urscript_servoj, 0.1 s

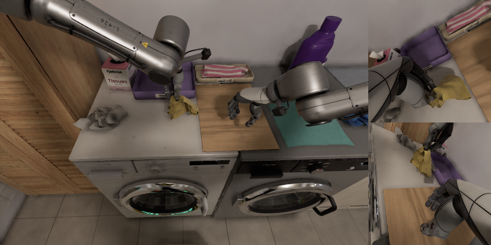R joints 100 76 -126 132 37 -22 64, 545 -196 93, 0 0 -100, 70 71 0, 39, tips 14 23 134, 25 79 135, 6 78 136, -11 79 131. L joints 110 42 -108 117 76 -64 115, 605 26 146, -20 -5 -98, -95 -23 21, 1, tips 18 -44 133, 24 -61 135, 6 -61 135, -11 -56 132. Torso joints 703. Base. Head 0 49. Camera 134 -1 549, 66 0 -75, 0 -100 0
servoj([1.7518, 1.3198, -2.1922, 2.2976, 0.6402, -0.3813, 1.1133]) # right
rq_move(158) # right
set_thumb([0.014, 0.023, 0.134]) # right
set_index([0.025, 0.079, 0.135]) # right
set_middle([0.006, 0.078, 0.136]) # right
set_ring([-0.011, 0.079, 0.131]) # right
servoj([1.9266, 0.7279, -1.8836, 2.0411, 1.3234, -1.1203, 2.0078]) # left
rq_move(252) # left
set_thumb([0.018, -0.044, 0.133]) # left
set_index([0.024, -0.061, 0.135]) # left
set_middle([0.006, -0.061, 0.135]) # left
set_ring([-0.011, -0.056, 0.132]) # left
set_torso([0.703])
set_base([0.000, 0.000, 0.0000])
set_head([0.0002, 0.8514])

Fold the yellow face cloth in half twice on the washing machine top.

rq_move(159) # right
servoj([1.9431, 0.7077, -1.8688, 2.0180, 1.3751, -1.1624, 2.0669]) # left
rq_move(255) # left
set_thumb([0.019, -0.059, 0.127]) # left
set_index([0.023, -0.051, 0.131]) # left
set_middle([0.006, -0.056, 0.132]) # left
set_base([0.000, 0.000, 0.0001])
